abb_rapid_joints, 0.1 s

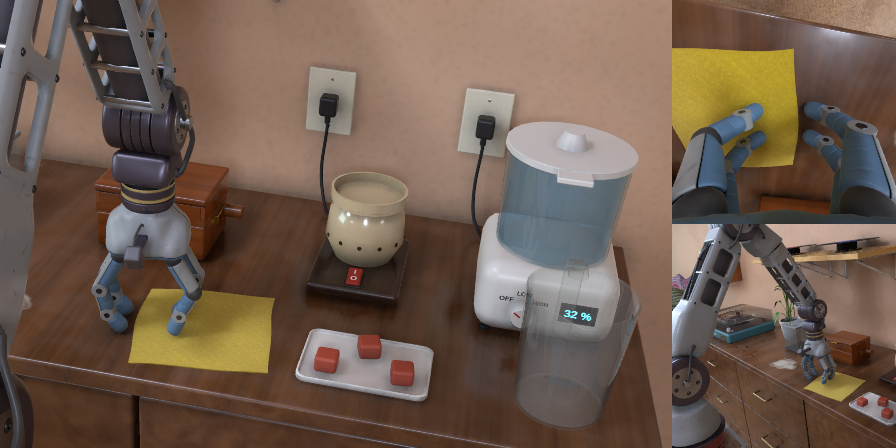R joints -1 28 120 0 32 -99, 768 6 16, 1 0 -100, -18 98 0, 45, tips 18 -31 147, 18 31 146, -18 31 146, -18 -30 146. Torso joints 365. Camera -133 -326 650, 88 12 -46, 17 -98 8
MoveAbsJ [-0.8,27.6,119.8,-0.1,32.2,-99.4], vmax, fine, tool0;
g_MoveTo 45.4;
Set_thumb [18.4,-30.6,146.8];
Set_index [18.4,30.8,146.2];
Set_middle [-18.4,30.8,146.2];
Set_ring [-18.4,-30.4,146.2];
Set_torso [365.2];

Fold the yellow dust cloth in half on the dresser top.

MoveAbsJ [-0.8,28.0,120.0,-0.1,31.5,-99.4], vmax, fine, tool0;
g_MoveTo 45.5;
Set_thumb [18.4,-30.6,146.9];
Set_index [18.4,31.2,145.9];
Set_middle [-18.4,31.2,145.9];
Set_ring [-18.4,-30.9,145.9];
